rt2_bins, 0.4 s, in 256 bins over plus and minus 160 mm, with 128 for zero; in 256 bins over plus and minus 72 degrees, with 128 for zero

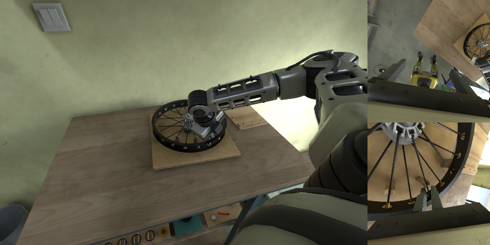R 381 -432 78, 1 -48 -88, 5 -88 48, 12. L 401 48 510, 0 0 -100, 0 -100 0, 110. Base. Head -39 39. Camera 106 -54 506, 60 -49 -63, -63 -77 0

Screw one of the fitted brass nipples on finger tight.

0 128 127 128 161 133 133 254 128 128 128 128 128 128 0 128 128 128 128 128
